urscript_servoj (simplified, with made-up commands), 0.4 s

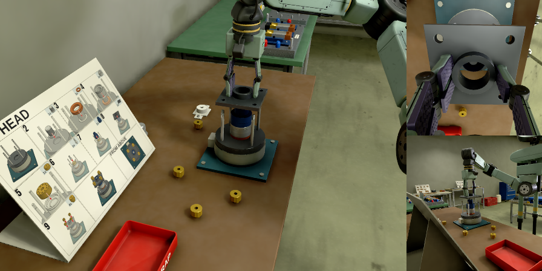R joints 77 115 -72 103 -61 100 -58, 642 -144 211, 0 0 -100, -100 -1 0, 50. Torso joints 616. Base. Camera 451 713 643, 28 -79 -55, -95 -32 -1
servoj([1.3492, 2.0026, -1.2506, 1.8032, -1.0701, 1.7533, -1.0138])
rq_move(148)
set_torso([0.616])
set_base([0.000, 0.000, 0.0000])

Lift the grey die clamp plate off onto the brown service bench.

servoj([1.2774, 2.0051, -1.1784, 1.8910, -1.0287, 1.7685, -0.8300])
rq_move(170)
set_torso([0.617])
